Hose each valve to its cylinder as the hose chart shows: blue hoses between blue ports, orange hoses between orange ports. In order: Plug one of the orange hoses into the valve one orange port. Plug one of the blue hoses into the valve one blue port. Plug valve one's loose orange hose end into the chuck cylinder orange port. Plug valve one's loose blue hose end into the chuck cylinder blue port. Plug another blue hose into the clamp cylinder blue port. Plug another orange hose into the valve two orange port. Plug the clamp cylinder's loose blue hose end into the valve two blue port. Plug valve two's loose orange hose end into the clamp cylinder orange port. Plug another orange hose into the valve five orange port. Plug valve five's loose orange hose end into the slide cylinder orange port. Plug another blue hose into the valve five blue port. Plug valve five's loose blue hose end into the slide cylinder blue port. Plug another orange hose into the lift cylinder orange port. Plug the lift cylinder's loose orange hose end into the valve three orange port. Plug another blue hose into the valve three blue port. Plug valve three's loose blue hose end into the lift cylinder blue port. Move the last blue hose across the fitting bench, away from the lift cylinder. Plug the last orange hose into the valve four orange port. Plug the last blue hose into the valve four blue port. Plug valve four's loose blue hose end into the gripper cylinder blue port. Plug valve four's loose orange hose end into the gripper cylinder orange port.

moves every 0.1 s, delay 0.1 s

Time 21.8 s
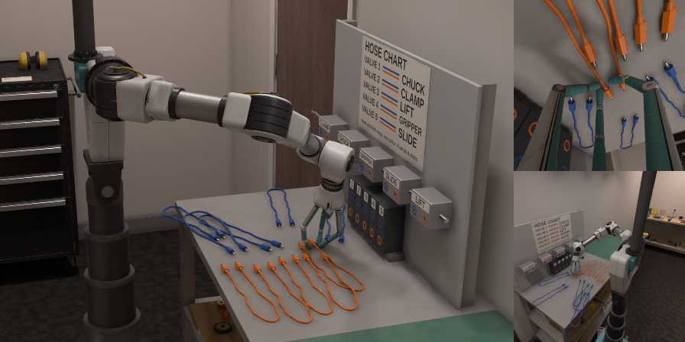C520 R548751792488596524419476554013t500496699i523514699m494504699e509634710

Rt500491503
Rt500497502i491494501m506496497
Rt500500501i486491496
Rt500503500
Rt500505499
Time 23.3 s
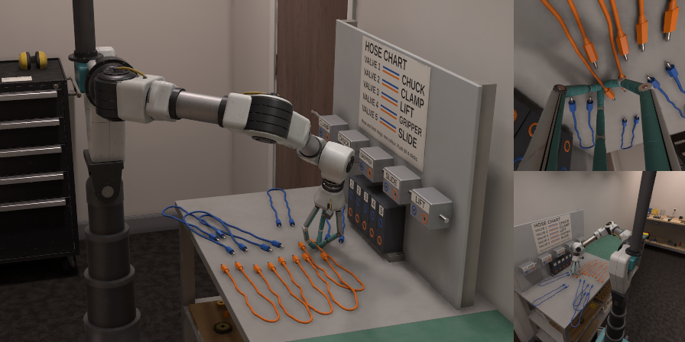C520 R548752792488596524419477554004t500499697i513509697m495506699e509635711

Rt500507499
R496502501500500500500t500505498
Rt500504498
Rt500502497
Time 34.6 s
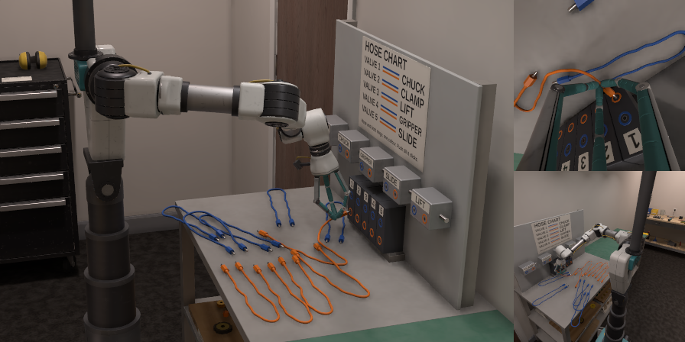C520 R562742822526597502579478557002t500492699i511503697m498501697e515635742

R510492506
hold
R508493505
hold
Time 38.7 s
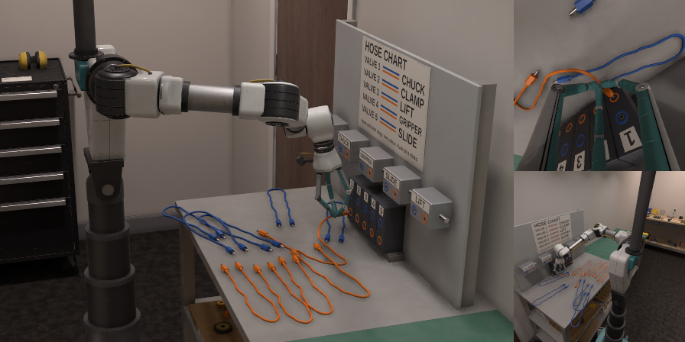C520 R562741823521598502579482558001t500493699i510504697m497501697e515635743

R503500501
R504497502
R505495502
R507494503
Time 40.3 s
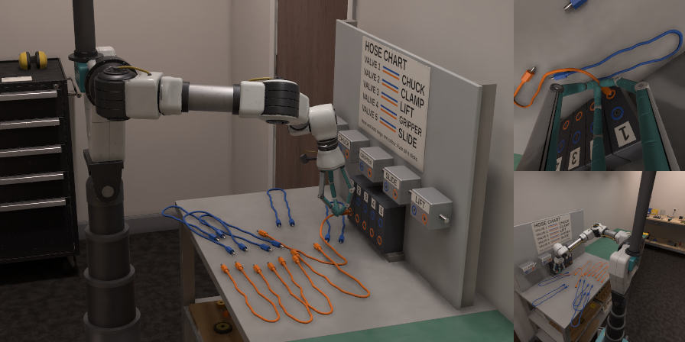C520 R565740824520598502579482558004t500490700i510501696m497497696e515634745

hold
hold
hold
R502498502500497494500t500497499i501507503m492510503
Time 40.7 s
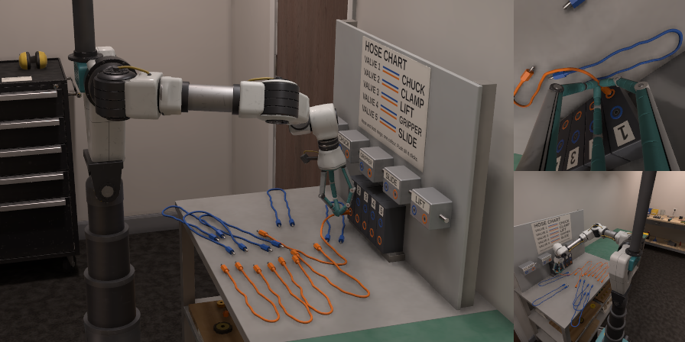C520 R565740825520598502579483558004t500490700i511500696m497497696e515634745

R500499502500493489500t500492499i505510504m488512503
R496501500499488481500t500492499i505512504m487514504
R492504499499485476500t500496500i505513504
R490505499499483472500i505514504m498501501
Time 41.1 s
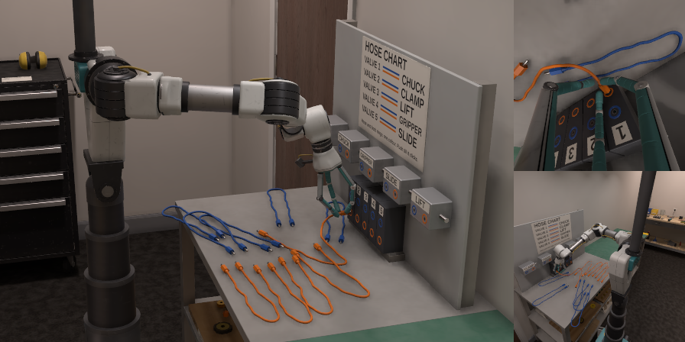C520 R565740825533594503571473566021t500481699i515502699m485509699e515634743

R488507499498482472500t500502500i501505501
R487506499497482471500i498498499m501499500e496529482
R487505499497483471500i497495498e493542480
R488506498497484470500e489553478
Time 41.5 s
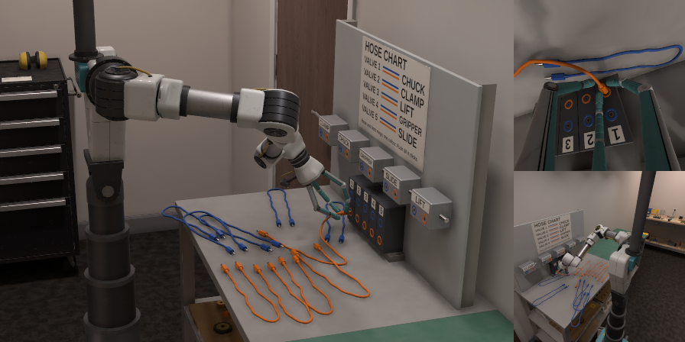C520 R564741825561579511543456579023t500483699i516512701m485509700e515639737

R490505497497485469500e485558478
R490505497496486468500e482559481
R491505497495487469500e482551486
R492505498496489473500e483543490
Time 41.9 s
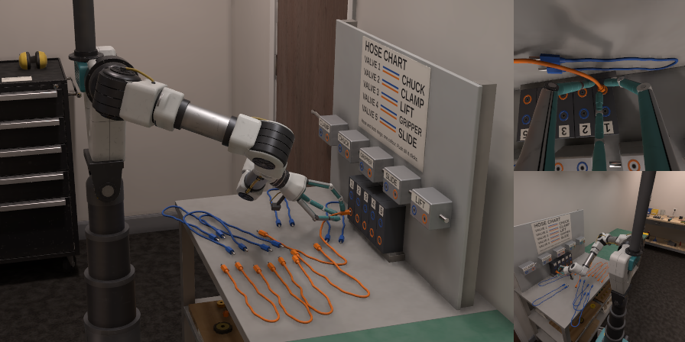C520 R563741824582554520512450586021t500483699i515509700m485509700e510657731

R494503498497492479500e486532493
R496502499498495487500e490522494
hold
hold
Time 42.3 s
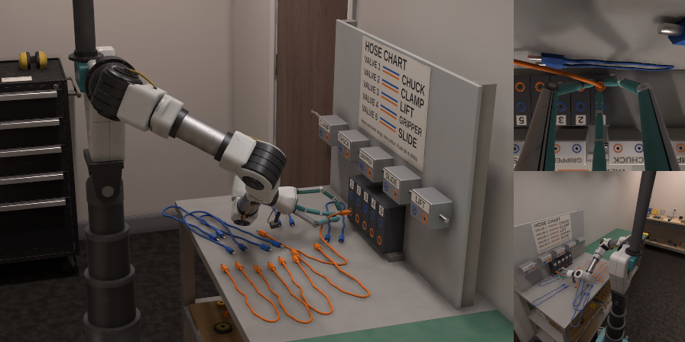C520 R561741824590535526493453588021t500483699i515509700m485509700e505670728

R499498500500500499500
R499499500
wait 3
Rt500507501i492495500m509495500
hold
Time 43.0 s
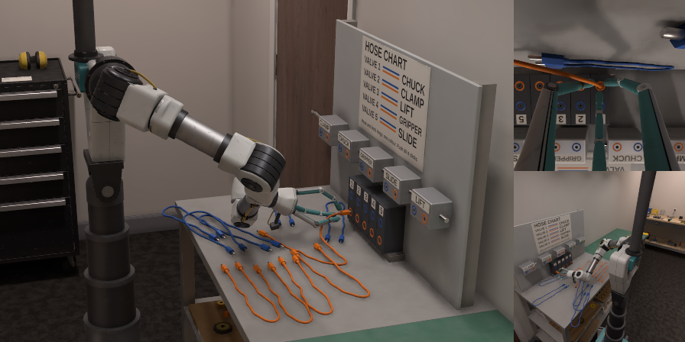C520 R561741824590534527492453588021t500483699i515509700m485509700e505671728

Rt500508500i493496500
hold
Rm506497498
Rm508496497
Rm510495496
Rm512495495
Rm513494494
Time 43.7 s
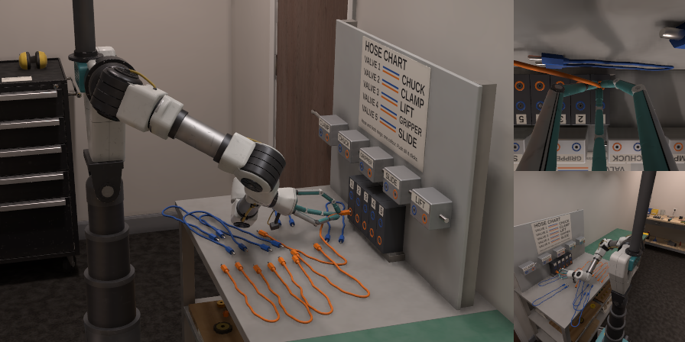C520 R561741824590534527492453588005t500491700i508504700m493504700e505671728

Rm514494494
Rm515493494
Rm514494494
hold
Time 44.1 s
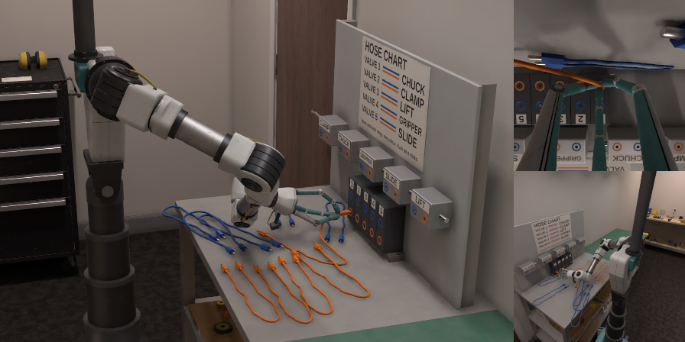C520 R561741824590534527492453588004t500491700i510504700m495503699e505671728

Rm512494495
hold
Rm511494495
Rm510494495
R501499501
R505499502m509494496
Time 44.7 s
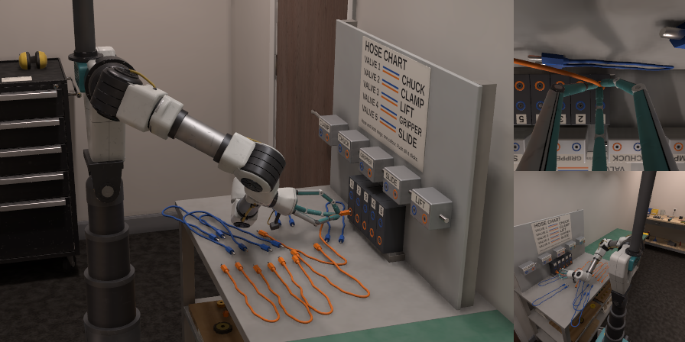C520 R561741824590534527492453588004t500491700i510503700m495503699e505671728

R508498503m508494496
R511496503
R513495503i494500499m505496499
R515495502t500505499i489499497m500499502
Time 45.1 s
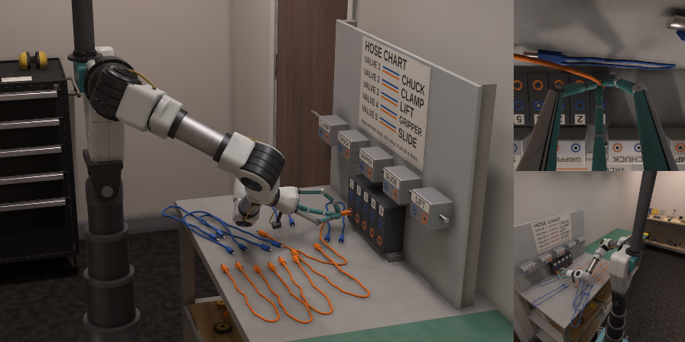C520 R563740825590534527492453588002t500491700i511504701m499500696e505670728

R515496501t500507499i484496495m497501504
R517495501t500509498i482496494m494504504
R518495502t500511497i482497494m491506505
Rt500513495i481498494m488508505
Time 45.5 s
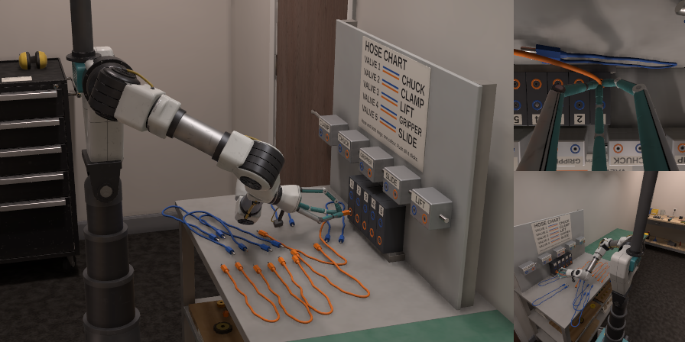C520 R564740825589535527492453588001t500492700i511505701m500500696e505670727

hold
Rt500499499m492502504
Ri487496496m492500504
Rt500498500m491499504
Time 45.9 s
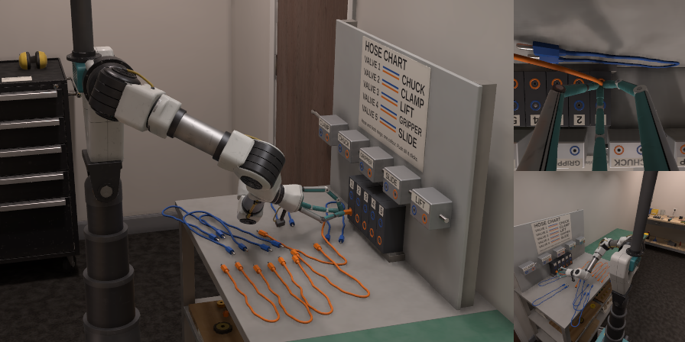C520 R565740825589535528491453588001t500493699i509508700m499501696e505669727

R509498500m490500504e501497502
R504501499t500502501e500500502
R499503498t500505501m489502505e499502502
R495505498e498505501
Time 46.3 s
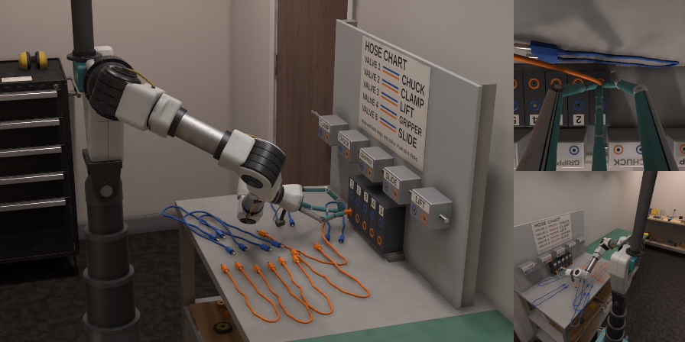C520 R565740825590535527492453588001t500492700i509507700m499500696e506669728

R494505499
Rt500502497m497502503
Rt500499498i492495497m501503503
Rt500498498i493495497m504504503
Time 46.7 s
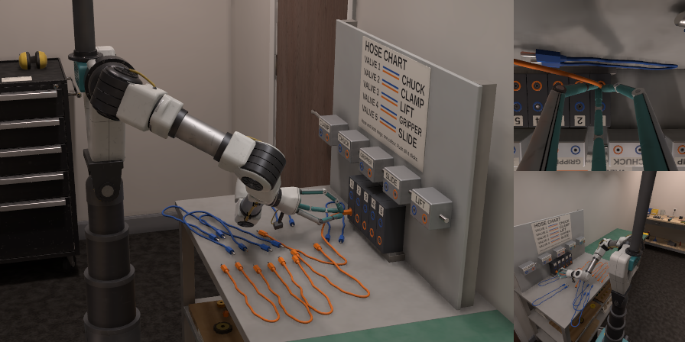C520 R564741825590534527492453588004t500493700i501510699m493502699e505670728

Rt500500498m505505502
R500500501t500501500m506506500
Rt500502501m506506498
R502499502m506506498
R504498502
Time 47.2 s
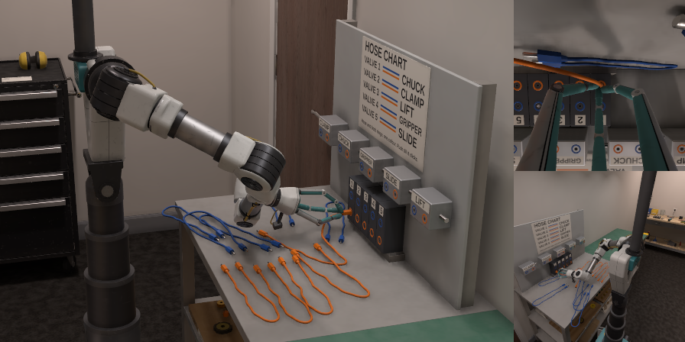C520 R563741824590534527492453588004t500493699i498510698m494503701e505670728

R507496502
R510494502
R513494502
R515493502m503505501
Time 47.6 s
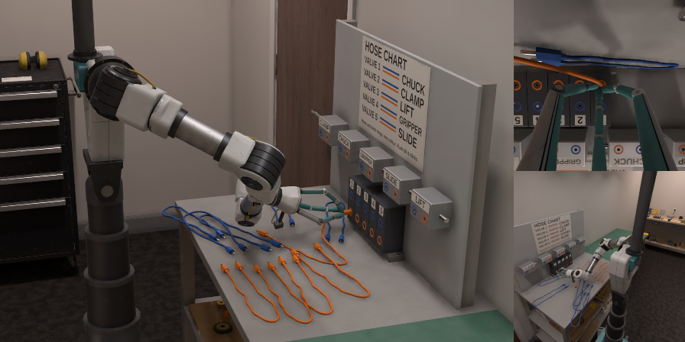C520 R564741825590534527492453588002t500493700i499510698m496502699e505670728

R515495502m502506501
Ri495498499
hold
hold
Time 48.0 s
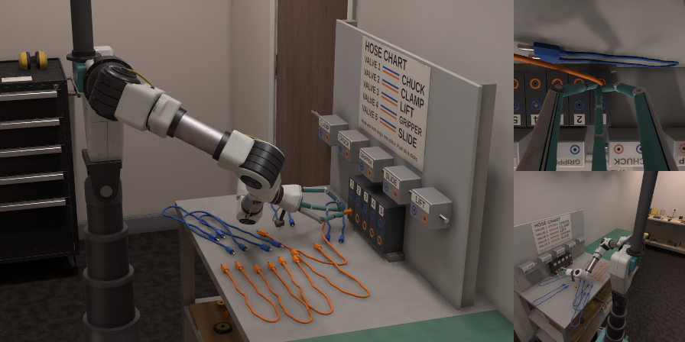C520 R565740825590535527491453588000t500491700i501508697m498500697e505669728

Rm500504501
R510500502
R507502502
R507503502
R509502502
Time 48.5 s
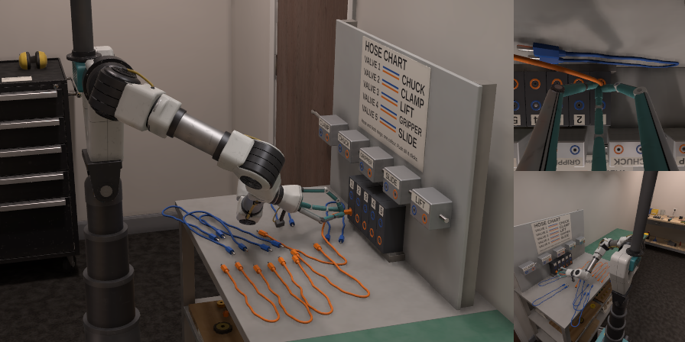C520 R565740825590535527491453588001t500491700i501509696m497500697e505669728

R512500502
R515499502e503495502
R515498502
R515499502500501499500
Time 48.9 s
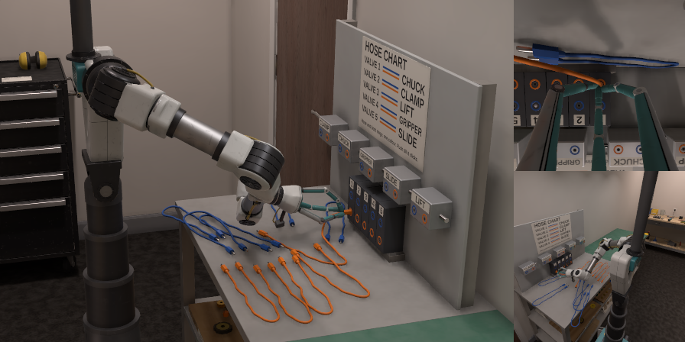C520 R565740825590535528491453588001t500491700i500508696m497500696e505670728

hold
hold
R511501501
R508502500
hold
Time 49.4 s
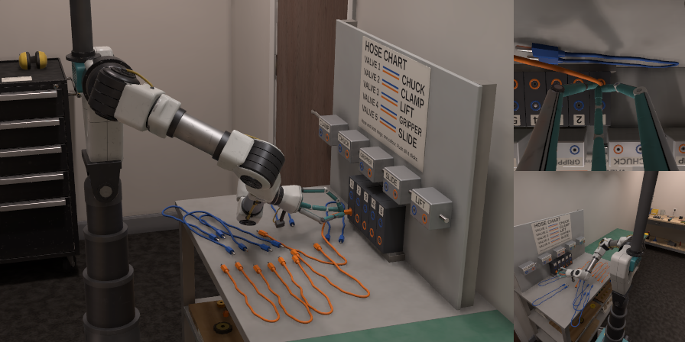C520 R565740825590534528491453588001t500491700i500508696m497500696e506669728

R511500499
R513499499
R516497499
hold
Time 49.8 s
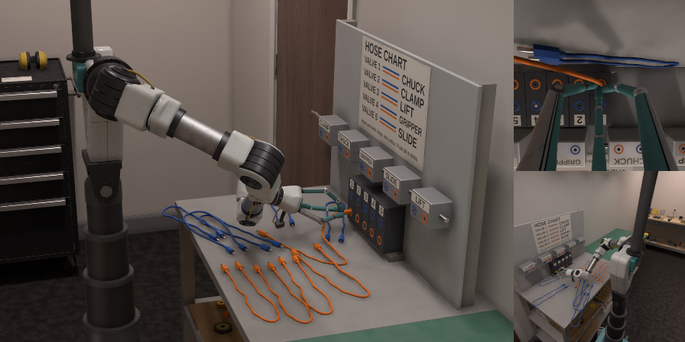C520 R565740825590534528491453588001t500491700i500509696m497500697e505669728

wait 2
R515498500
R514497502
R513496503
R512497505
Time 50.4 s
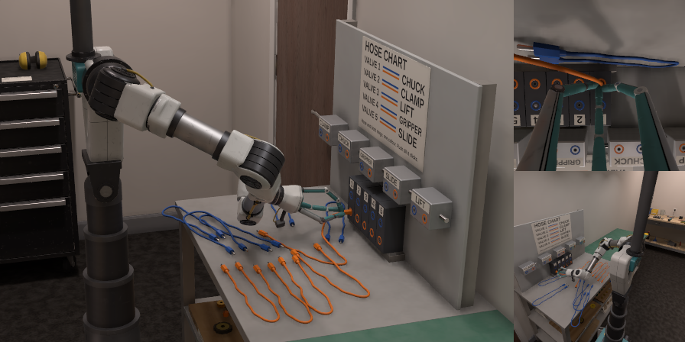C520 R565740825590535528491453588000t500491700i502509696m498500696e506669727

R512499505
R512501505
R512502504
R513504502
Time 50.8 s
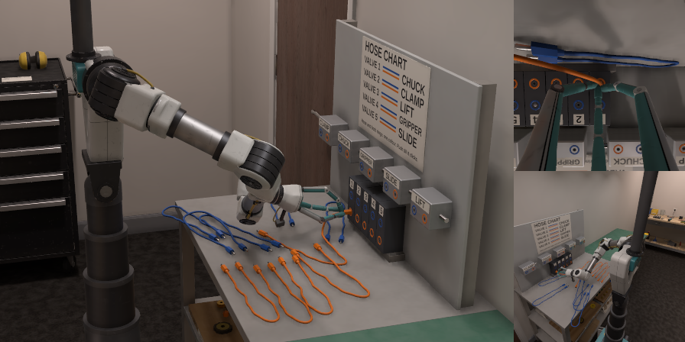C520 R565740825590534527491453588000t500490700i501507696m498498696e505669728

R513504500
R514503499
R515501498
R515499497e502494499
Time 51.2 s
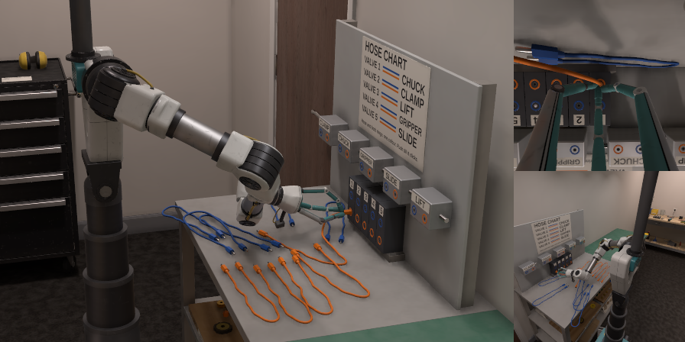C520 R565740825590534528491453588001t500491700i500508696m497500696e505670728

R515497498
R514496500
R513495502
R513495503
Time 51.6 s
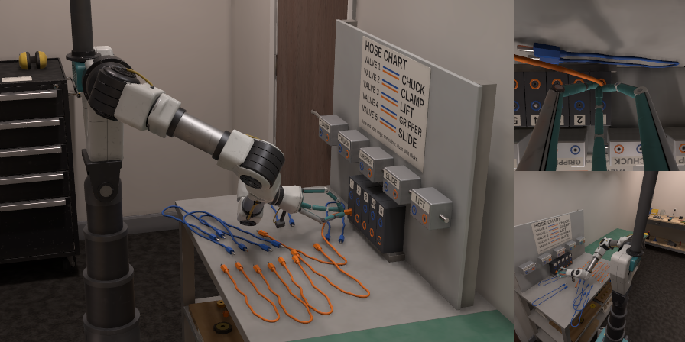C520 R565740825590534528491453588000t500491700i501509696m498500696e506669728

hold
hold
Ri496500500
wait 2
Rt500494498i499500500m493504504
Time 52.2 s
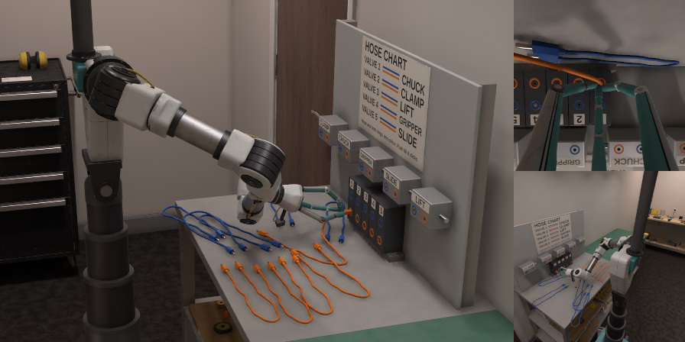C520 R565739825590535528491453588000t500490700i503507695m499499696e506669728

Rm492504505
Rt500492499i498500501m490506505
Rt500489501i496502502m487508506
Rt500490501i494503502m486510506
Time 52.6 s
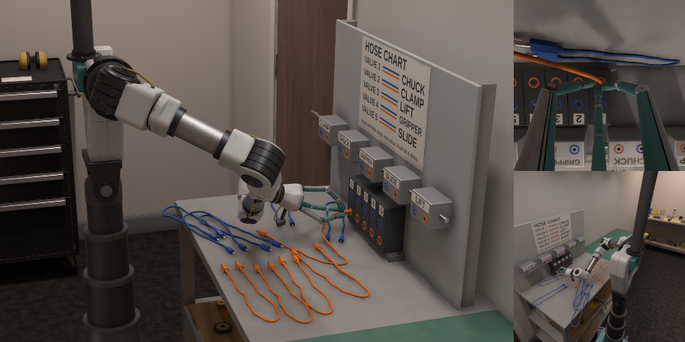C520 R566739825590535528491453588006t500482699i504506695m501497695e506668728

Ri491504502m486511506
Ri490504501m487512506
hold
hold
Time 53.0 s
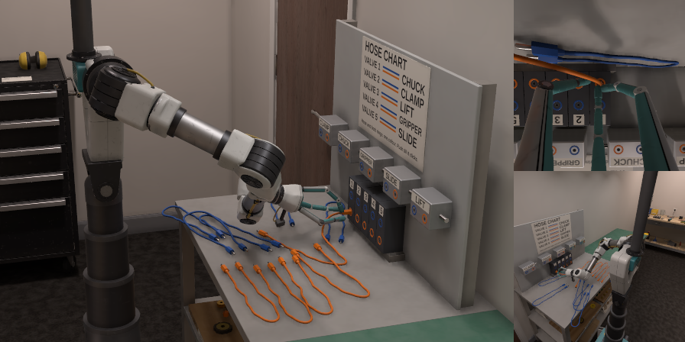C520 R565740825589535528491453588012t500474700i501507695m497499696e506669728

hold
R519492502500502498500
R523488503500502497500
R521482503
R517477502500503498500i502502501m497505504
R509475501498506502500i504499500m493506505e506486502
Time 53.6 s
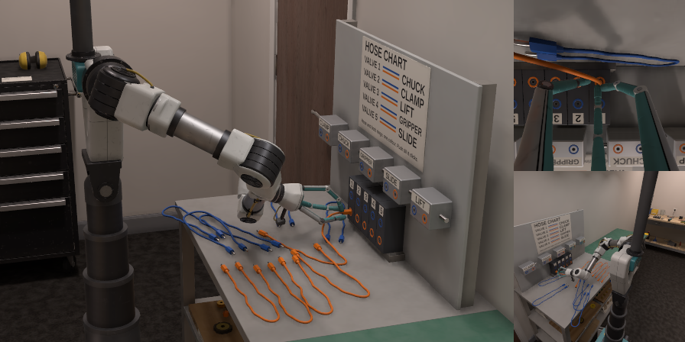C520 R567738825590534527491453588015t500474700i499510696m504497692e506668728

R499474498495508506500i506498500m485507507e508483504
R494478496489508514500i502496501m486507506e510476505
R494483492483506521500i501495502m494504504e511469504
R499487489478499525500i501496502m499502502e512457498
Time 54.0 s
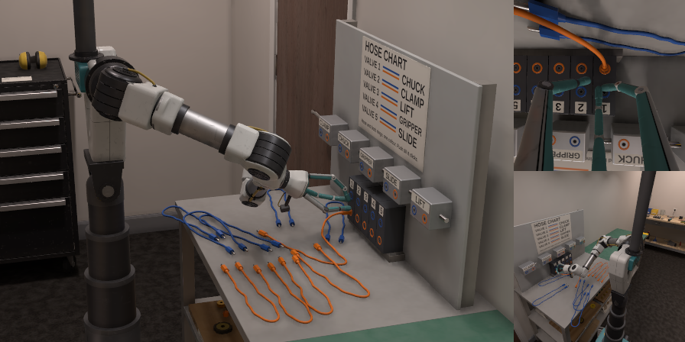C520 R569731824589541518501458591015t500474700i504508697m494502698e509662729

R501492487476492528500i501497501m504499499
R504494486478485529500i501498501
R505496486481482529500
R507498487488488527500
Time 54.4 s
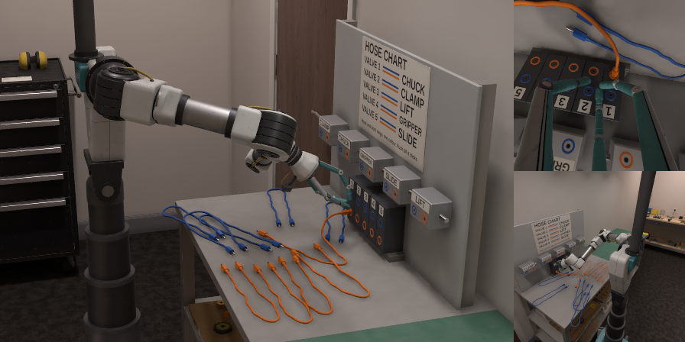C520 R569730819571570508504484599014t500474700i506504699m494503700e512647728

R508500488494497524500
R506502491500512519500e503487509
R505503493504525514500e502497512
R504504495507535508500e502506516
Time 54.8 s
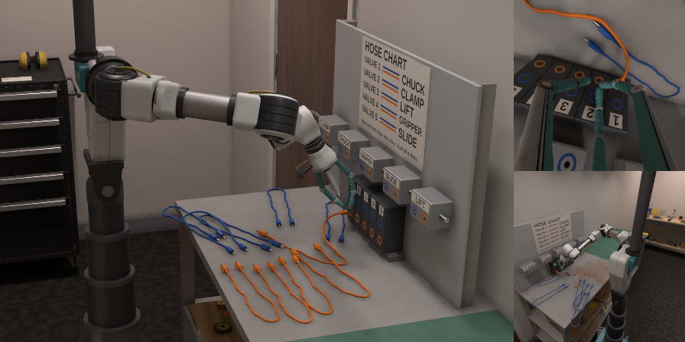C520 R570731814547588505501494600014t500474700i506503699m494503699e513638727

R503504496507539504500e502509519
R502505498507540501500m499501501
R502504499506541499500m498502501
R502504500506541498500m496503502
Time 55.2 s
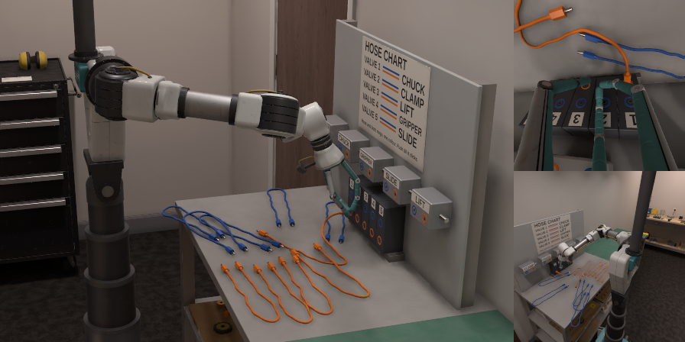C520 R571733812540591494543487590013t500474700i507503700m496502699e514640733

R502503501505541497500m496503501
R500504502505540496500m496503501e499514526
R500504503504540496500m498502500e498512528
R499504503504541495500m501500499e498510530
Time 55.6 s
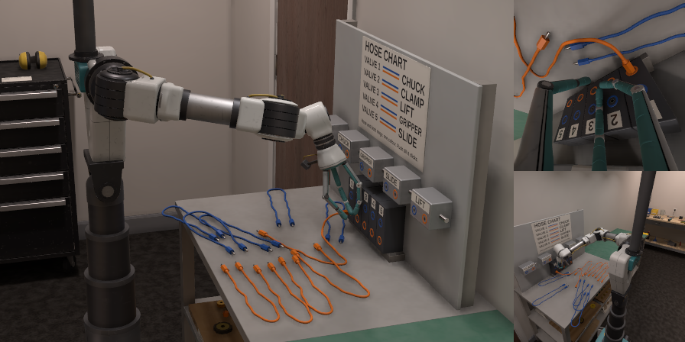C520 R571735811536591481579480558016t500474700i506503700m492505701e514645741

R500504503504541495500m503498499
R500505502505541495500
R500505502505539495500
R501504500504531495500i499504500
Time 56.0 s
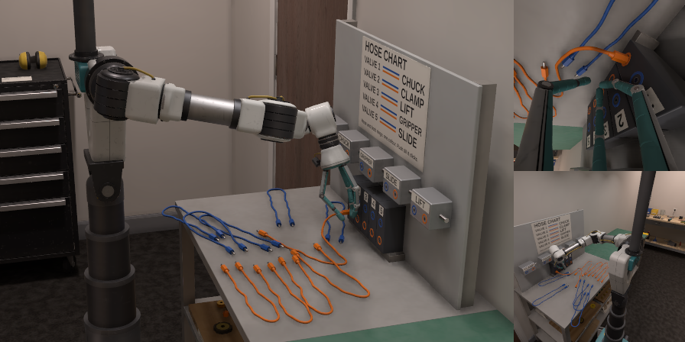C520 R571737811529591470596474513014t500474700i506500699m494504700e513649751

R505504499503523497500i499514501
R508503497501514499500i505517502
Ri505517503
hold
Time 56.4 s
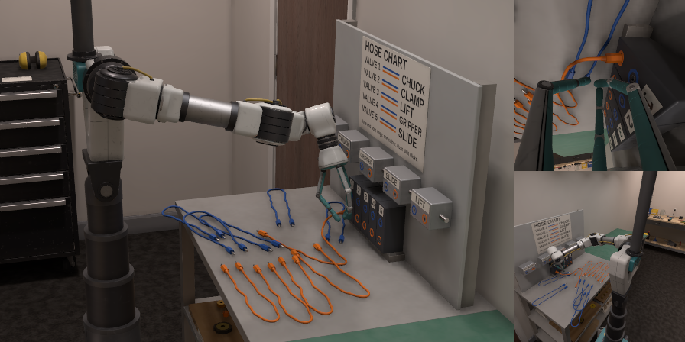C520 R569738812526591467594468486015t500474700i503492698m494504700e512652754

Ri506518503
Ri505517503
hold
Ri504517502
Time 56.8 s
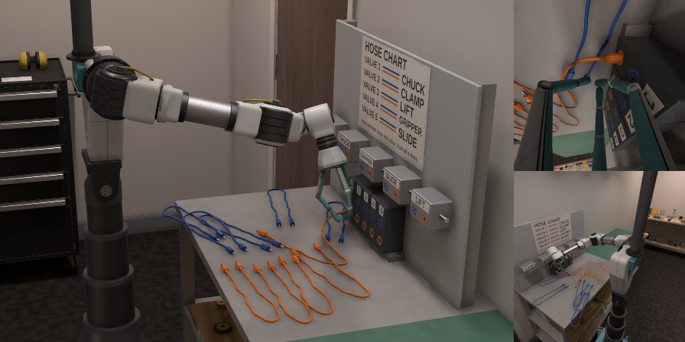C520 R569738812528590467593466486015t500474700i506493699m494504700e512652754

Ri503516501
Ri502515500
Ri502515500
Ri503516502
R510500496i506518504
R510505495499506505500i508519505
R509511494499507505500i509519506
R509520493500508506500i508519505
R509525494499509506500i506518503e494510517
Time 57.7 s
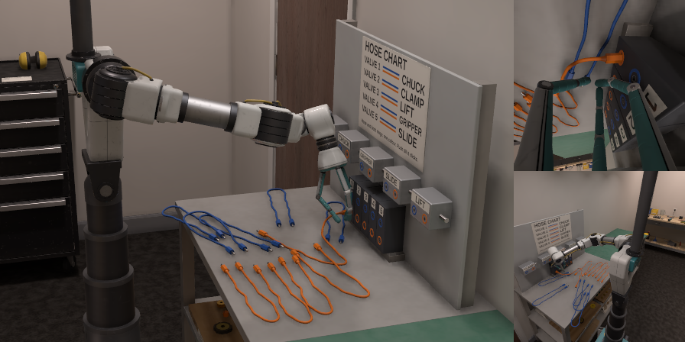C520 R569739812527591468593467485015t500474700i506494699m494504700e512653753

R508526495499508506500i502516500e495510520
R508522497498506506500i500514499
R507518499498502509500i500514499
R504513500497498512500i500514499
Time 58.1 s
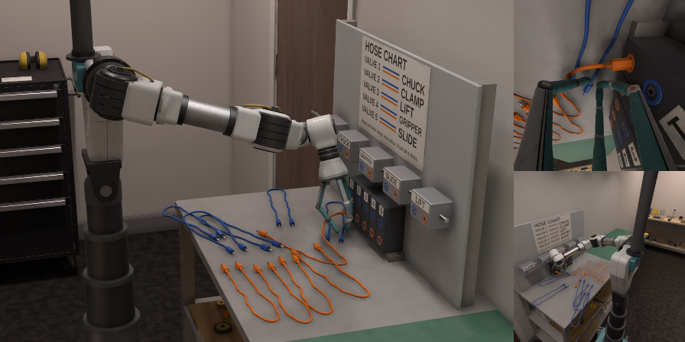C520 R568747810524592469593469481012t500474700i502498699m493504700e511656754

R500508502496494516500i501515499
R497506503496490519500
R493506505495487521500t500494502i506515503
R490505506495486520500t500488503i510515505
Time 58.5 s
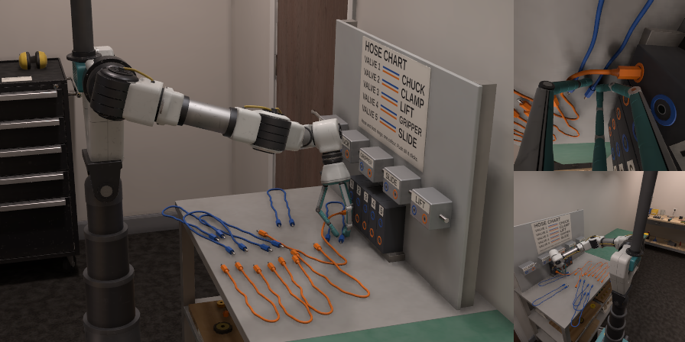C520 R567750810516594469597480489011t500478698i497500696m491507701e511657757

R489504506495487517500t500484503i513513505
R490504505496490513500t500482503i516508505
R500500502500499500500t500483502i517499504
R501500502t500488503i514494503
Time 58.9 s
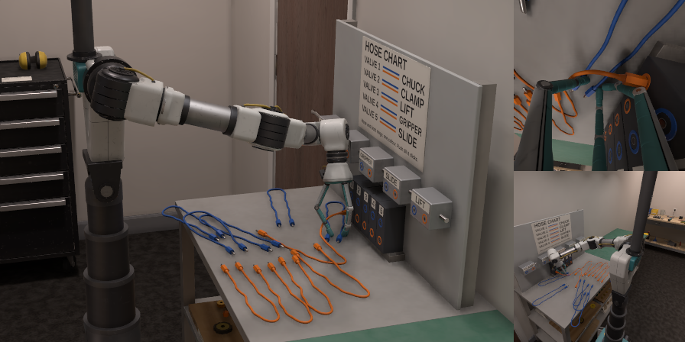C520 R565751811507594467600492498020t500471700i505511700m493504700e510657762

Rt500497502i509491501
Rt500507501i506489499
Rt500515498i501489497
Rt500518497i499490496
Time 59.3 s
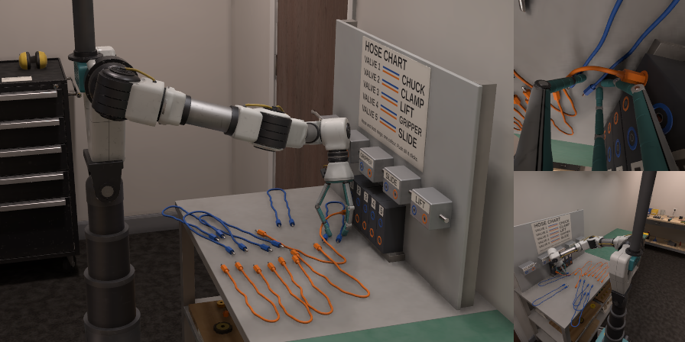C520 R566750811507595468600492498023t500464702i510504701m494504700e510657760

Rt500510497i497494496
Rt500498499i497500498
R496502502t500493501i499507501
R494502500501497501500i502512504
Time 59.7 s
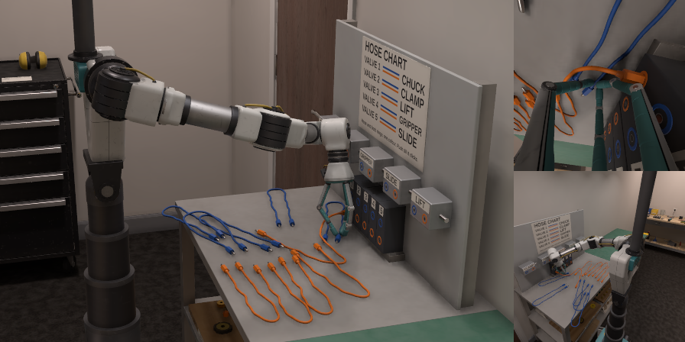C520 R566750811507595469600492498008t500480698i503497696m494504700e510657760

R492502498503495502500i503513504
R490502496505493504500t500497500i506510504
R488503495505492504500t500494501i507502503
R487504496504492505500t500492501i508491502
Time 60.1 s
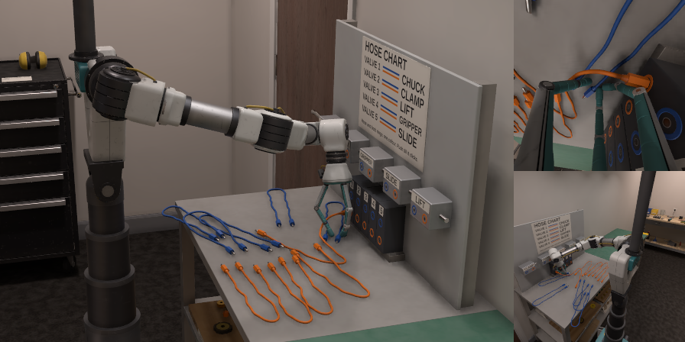C520 R564751811507596472600494501017t500476699i504512700m494504700e511657756

R486505497503492505500t500493501i505489501
R487506498502493504500t500495501i503487499
R489506498501495503500t500499501i503488499
R492506498500497502500t500502501i504488499
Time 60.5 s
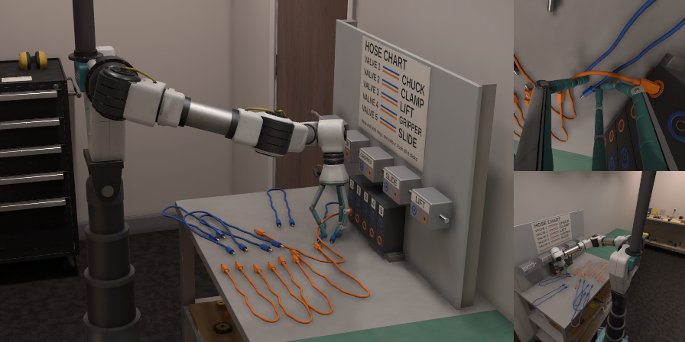C520 R560751810504597477600498509016t500470700i504505700m493503700e511657750

Rt500502501i504494500
R497505499
hold
hold
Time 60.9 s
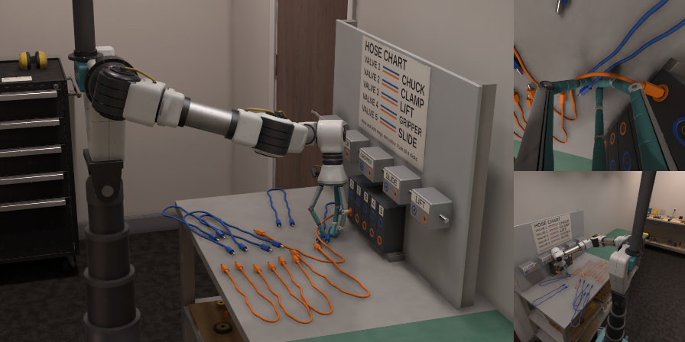C520 R559751810503597477599500511013t500476699i506496698m494504700e511657750

hold
Rt500509500i492506497m506497496
Rt500511499i491509496
Ri491508496
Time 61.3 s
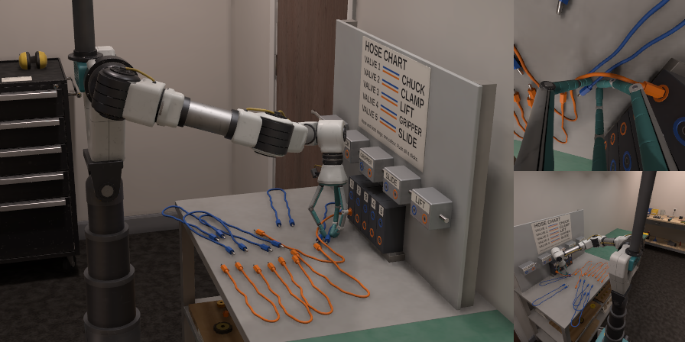C520 R559751810502597477599500511008t500478700i504499697m495503698e511657750

Ri495502498
Ri497498500
Ri498497500
Rm506497498
